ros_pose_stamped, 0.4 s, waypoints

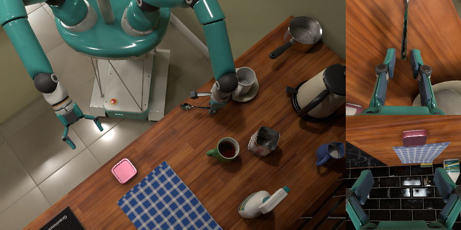R 656 47 134, 58 49 -65, -64 77 1, 96. L 459 480 17, 0 -7 -100, -100 -5 0, 26. Camera 888 349 1139, -32 -2 -95, -8 100 1
right_pose: {position: {x: 0.6559, y: 0.0473, z: 0.1335}, orientation: {x: -0.310, y: 0.853, z: 0.147, w: 0.393}}
right_gripper: {position: 0.0958}
left_pose: {position: {x: 0.4588, y: 0.4804, z: 0.0171}, orientation: {x: 0.724, y: -0.688, z: 0.025, w: 0.025}}
left_gripper: {position: 0.0263}

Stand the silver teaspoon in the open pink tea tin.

right_pose: {position: {x: 0.6560, y: 0.0473, z: 0.1334}, orientation: {x: -0.310, y: 0.853, z: 0.147, w: 0.393}}
left_pose: {position: {x: 0.4585, y: 0.4799, z: 0.0137}, orientation: {x: 0.724, y: -0.688, z: 0.025, w: 0.024}}
